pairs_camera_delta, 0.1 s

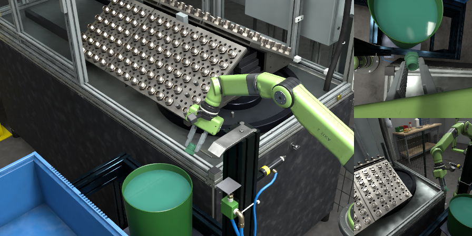R 48 101 1694, -35 85 39, -85 -47 25, 26. Camera 1351, -4 -81 -58

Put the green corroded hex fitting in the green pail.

position x=-24 y=+15 z=-27 rotation rx=-7.4 ry=+1.7 rz=+5.9 grip=-11
